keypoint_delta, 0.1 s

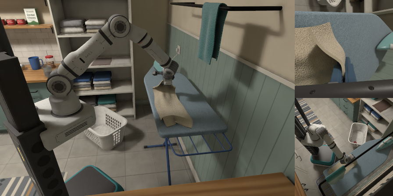R 117 511 1143, -10 72 68, -9 -69 72, 3. Camera 1481, 0 48 87, 100 0 0

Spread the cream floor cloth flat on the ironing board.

R494513537503507492503515487
